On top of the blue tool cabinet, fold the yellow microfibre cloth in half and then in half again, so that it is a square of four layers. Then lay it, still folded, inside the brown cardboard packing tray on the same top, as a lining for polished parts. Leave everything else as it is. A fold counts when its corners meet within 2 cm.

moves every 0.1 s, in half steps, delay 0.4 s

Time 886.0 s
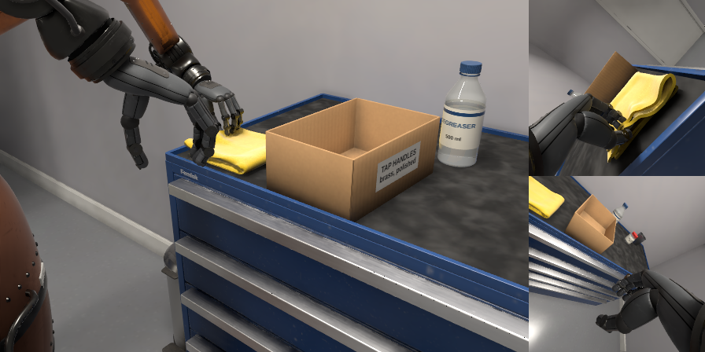C525 R471553376500600500595500532045t513510604i517568605m504568605r490569602e391459347 L475593505527593477430536561008t513473605i518453606m503453606r489450602e422504487

Lt500488496i499507497m500505497r500507500
Lt501482494i498510496m501506496
L498500500t501479493i498512495m501507496
hold
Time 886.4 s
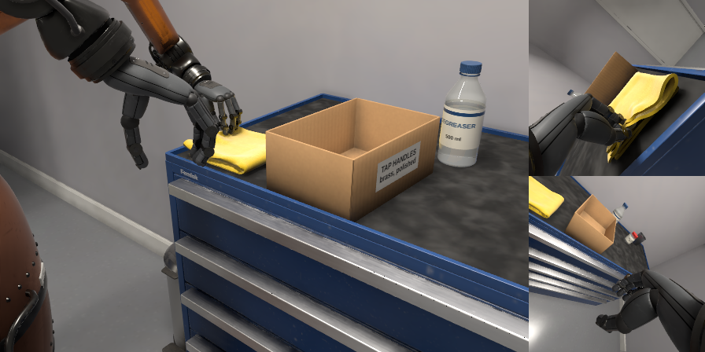C525 R471553376500600500595500532045t513510604i517568605m504568605r490569602e391459347 L475593505527593477429536561003t513473606i518457606m503458607r489456602e422504487

Lt502481493
hold
hold
L500490502e504498493
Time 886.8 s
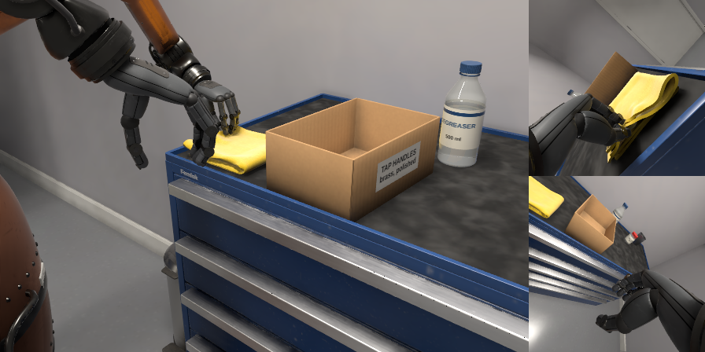C525 R471553376500600500595500532045t513510604i517568605m504568605r490569602e391459347 L475593505527593477429536561001t512471605i516457606m503458606r489462602e422505488

L503480503
L510482506
L515492509
L516506508
L516512506498500500500
L509508504
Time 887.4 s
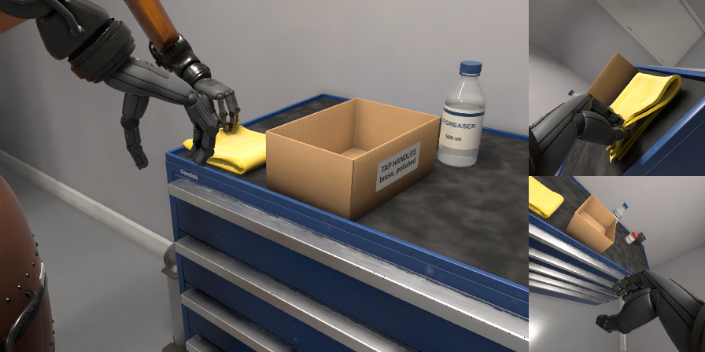C525 R471553376500600500595500532045t513510604i517568605m504568605r490569602e391459347 L475590505527593477430536561001t512471605i516457606m503458606r489462602e422504486

L502502501
hold
hold
hold
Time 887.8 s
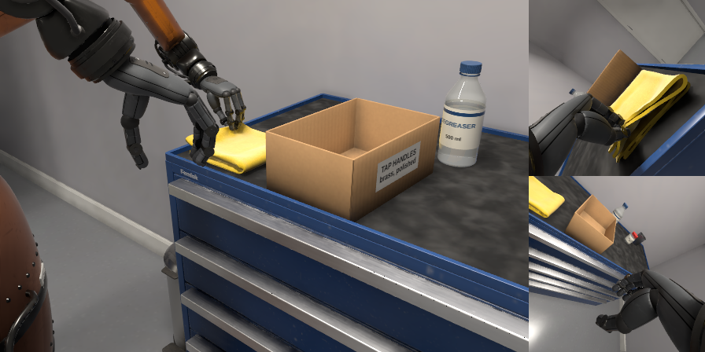C525 R471553376500600500595500532045t513510604i517568605m504568605r490569602e391459347 L479591507527593476429536561001t512471605i516457606m503458606r489462602e424507487

Lt502485495i501509497m500504498r499497501
Lt501503501i502490502m499486502r498484504
Lt500526501i502471502m500468501r497463503
Lt500535499i500460500m501459499r500458499
Lt500532497
Lt500518497i500479496r503485496
Lr502493498
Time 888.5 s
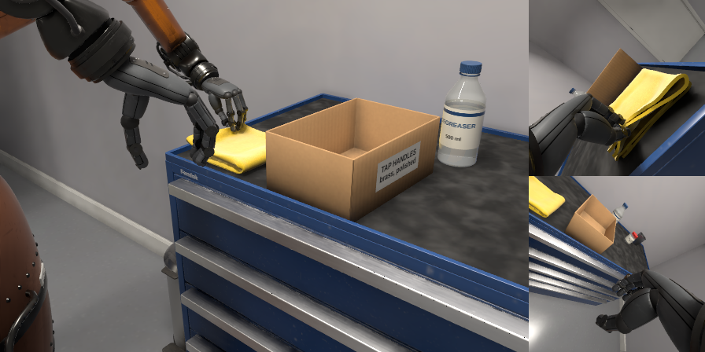C525 R471553376500600500595500532045t513510604i517568605m504568605r490569602e391459347 L479592507527593476430536561007t513472606i518454607m502452607r488453605e424507487

Lm500498499r501497499
hold
L497498503
L497490503503500503500t500503499
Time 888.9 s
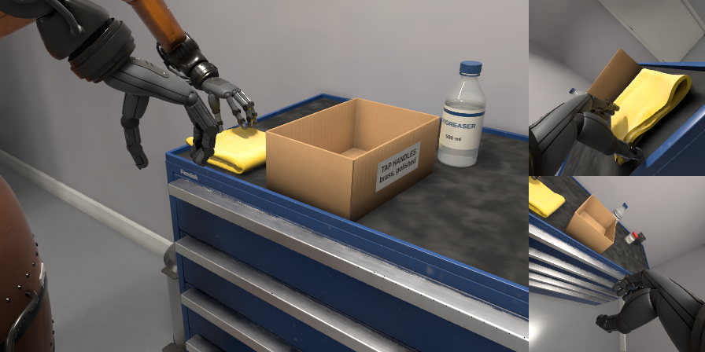C525 R471553376500600500595500532045t513510604i517568605m504568605r490569602e391459347 L479591507527593476430536561076t513505605i518418606m504415606r489416603e424507487

L499476502508500506500t500504499
L503464495511500512500t500502500
L504456491514500515500
L511460479517500518500t500499501
